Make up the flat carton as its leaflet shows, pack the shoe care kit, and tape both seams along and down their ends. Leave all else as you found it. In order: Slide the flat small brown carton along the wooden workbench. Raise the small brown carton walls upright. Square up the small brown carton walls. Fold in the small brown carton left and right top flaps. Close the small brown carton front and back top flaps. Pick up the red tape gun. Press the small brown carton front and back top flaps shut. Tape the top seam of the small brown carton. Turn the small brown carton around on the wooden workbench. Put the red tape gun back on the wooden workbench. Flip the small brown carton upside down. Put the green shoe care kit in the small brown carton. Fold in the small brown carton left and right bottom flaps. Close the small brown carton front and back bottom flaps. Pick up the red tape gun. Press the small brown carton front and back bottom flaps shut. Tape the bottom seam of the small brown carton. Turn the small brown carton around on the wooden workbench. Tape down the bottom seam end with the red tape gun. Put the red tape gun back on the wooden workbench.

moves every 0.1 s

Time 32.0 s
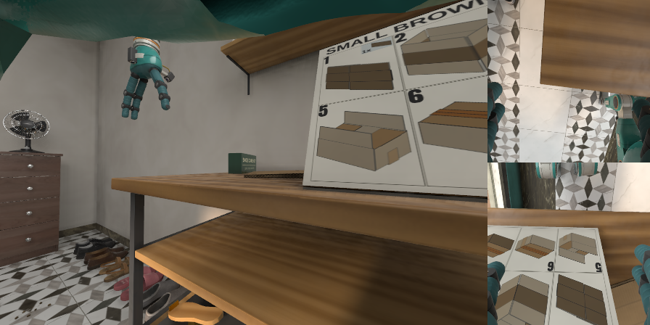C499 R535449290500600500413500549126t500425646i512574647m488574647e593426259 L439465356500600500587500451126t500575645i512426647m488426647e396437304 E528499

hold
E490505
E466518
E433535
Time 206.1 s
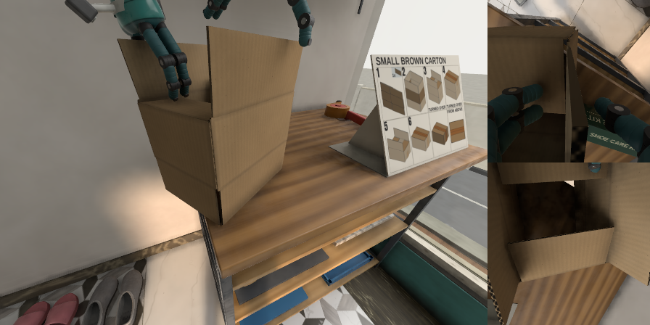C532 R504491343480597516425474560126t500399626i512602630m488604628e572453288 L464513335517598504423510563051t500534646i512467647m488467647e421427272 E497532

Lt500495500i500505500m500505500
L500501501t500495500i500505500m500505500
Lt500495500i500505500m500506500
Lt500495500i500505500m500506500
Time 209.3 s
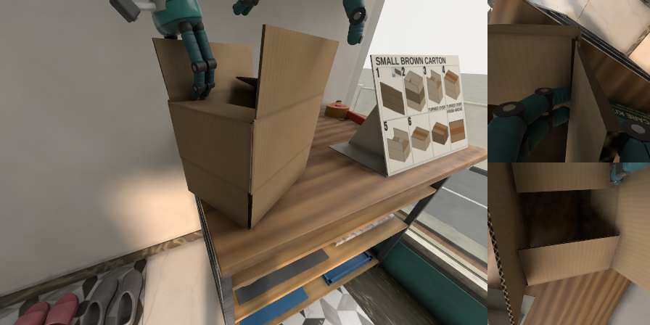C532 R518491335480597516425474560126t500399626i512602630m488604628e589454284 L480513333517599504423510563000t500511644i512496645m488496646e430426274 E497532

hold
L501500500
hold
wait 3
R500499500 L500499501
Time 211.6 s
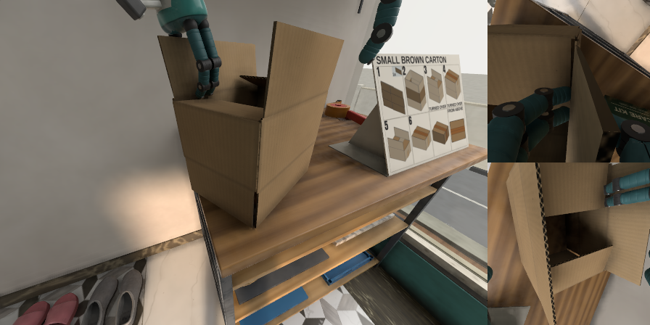C532 R524489319460585534435447554126t500416640i512583641m488583641e612457270 L481513333517598504423510564000t500511644i512496645m488496646e431426275 E497532

R504498488504500505500i500495503m500494503
R504499487503500505500i500495503m500495503
R505499487503500505500t500503502i500495503m500495503
R505500488504500505500i500495503m500496502
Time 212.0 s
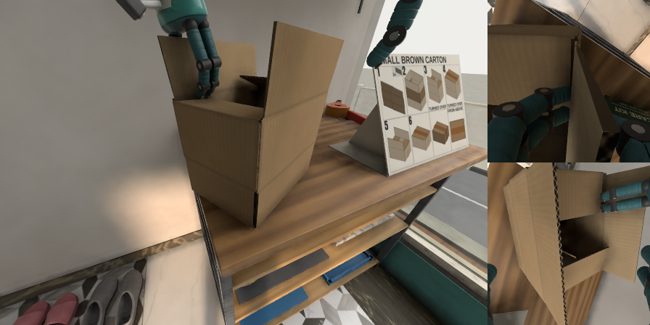C532 R526488314454580539439440551126t500419642i512578644m488577645e619457264 L481513333517598504423510564000t500511644i512496645m488496646e431426275 E497532

R505500488504500505500t500503502i500495502m500496502
R504500487504501505500t500503502i500495502m500496502
R504499487504501505500t500504502i500496501
R504499487504500505500t500505502i500494501m500494501
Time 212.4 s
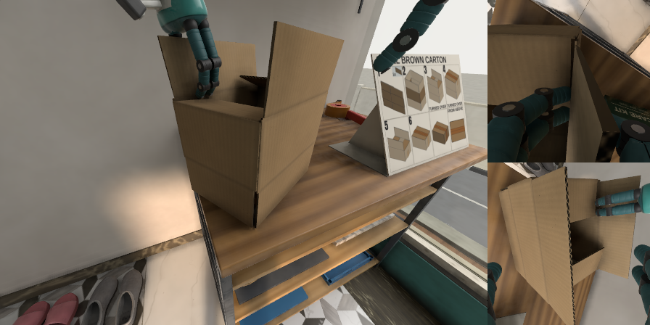C532 R527488308449573545444432547126t500423645i512572647m488573647e625458256 L481513333517598504423510564000t500511644i512496645m488496646e431426275 E497532

R504500489503500504500t500505501m500495500
R503500493t500504501i500495500m500496500
R501500498500500501500t500505500i500496499m500496499
Rt500505500i500496500m500496500
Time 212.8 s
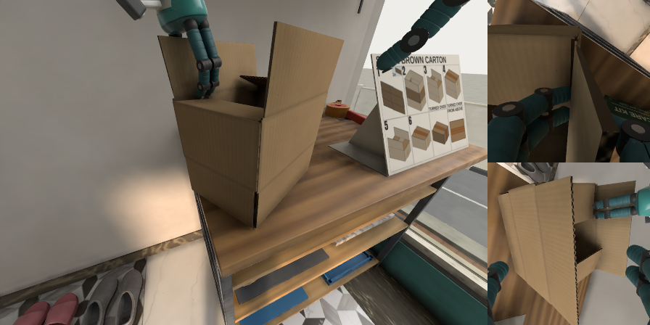C532 R528488306446571546446429546118t500430646i512565647m488566647e628457252 L481513333517598504423510564000t500511644i512496645m488496646e431426275 E497532

Rt500504500i500496500m500496500 Li500507497m500517491
Rt500504500i500495500m500495500
Rt500504500
Rt500504500i500496500m500496500 Lt500481490i500509496m500519489
Rt500503500i500495500m500496500 Lt500478488i500511495m500521488
Rt500503500i500495500m500495500 Lt500476486i500513494m500523486
Rt500503500i500495500m500495500
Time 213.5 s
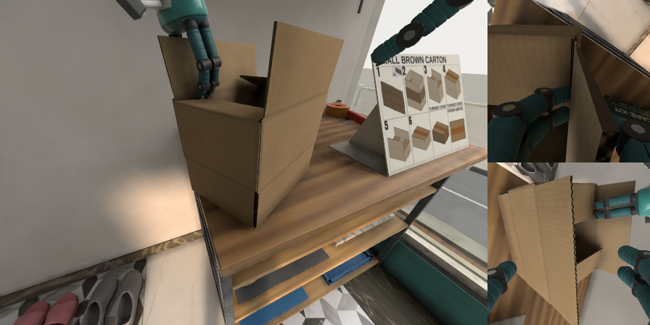C532 R528488306446571546446429546101t500438646i512556647m488557647e628457252 L481513333517598504423510564000t500510644i512496645m488496646e431426275 E497532

Rt500504500i500495500m500495500
Rt500504500i500495500m500495500
Rt500504500i500495500m500495500
Rt500504500i500495500m500495500
Rt500504500i500495500m500495500
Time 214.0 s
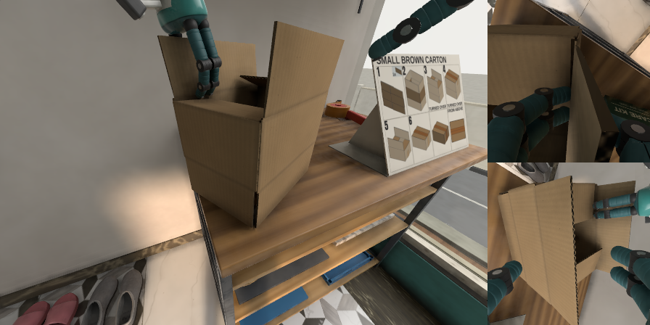C532 R528488306446571546446429546089t500444646i512549647m488550647e628457252 L481513333517598504423510564000t500510644i512496645m488496646e431426275 E497532

Rt500504500i500495500m500495500
Rt500504500i500495500m500495500
Rt500505500i500495500m500495500
Rt500505500i500495500m500495500
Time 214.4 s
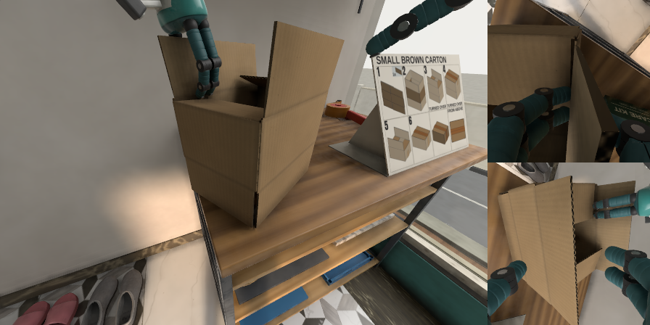C532 R528488306446571546446429546078t500449646i512543647m488544647e628457252 L481513333517598504423510564000t500510644i512496645m488496646e431426275 E497532

Rt500505500i500495500m500495500
Rt500504500i500495500m500495500
Rt500504500i500495500m500495500
Rt500504500i500495500m500495500
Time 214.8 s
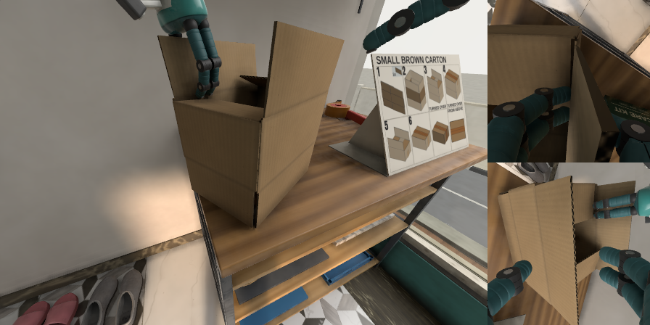C532 R528488306446571546446429546067t500454646i512538647m488539647e628457252 L481513333517598504423510564000t500510644i512496645m488496646e431426275 E497532

Rt500504500i500495500m500495500
Rt500504500i500495500m500495500
Rt500505500i500495500m500495500
Rt500505500i500495500m500495500
